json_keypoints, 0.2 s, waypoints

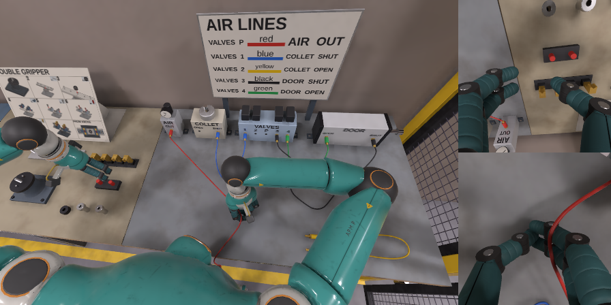R 302 -138 42, -14 -8 -99, -47 88 0, 0, tips 0 -4 144, 12 2 146, -12 2 146. L 348 321 164, 10 -1 -99, 16 99 1, 40, tips 0 29 145, 12 -28 147, -12 -28 146. Base. Camera 106 -171 732, 51 14 -85, 13 -99 -8
{"right": {"points": [319.4, -128.2, 160.1, 307.1, -146.5, 41.8, 297.6, -128.9, 41.7], "thumb": [0.0, -3.6, 144.4], "index": [11.5, 1.6, 146.2], "middle": [-11.5, 1.6, 146.3]}, "left": {"points": [336.2, 322.3, 283.2, 353.2, 350.4, 164.0, 343.4, 291.4, 163.7], "thumb": [0.0, 29.0, 145.2], "index": [11.5, -27.9, 146.6], "middle": [-11.5, -27.9, 146.5]}, "base": [0.0, 0.0, 0.000]}

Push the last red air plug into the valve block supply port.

{"right": {"points": [317.6, -135.3, 160.2, 305.4, -153.3, 41.7, 295.9, -135.7, 41.7], "thumb": [0.0, 7.0, 138.7], "index": [11.5, -6.8, 142.2], "middle": [-11.5, -6.8, 142.2]}, "left": {"points": [335.8, 322.1, 283.4, 352.9, 350.1, 164.2, 343.1, 291.2, 163.9], "thumb": [0.0, 29.1, 145.2], "index": [11.5, -28.4, 146.5], "middle": [-11.5, -27.6, 146.4]}}
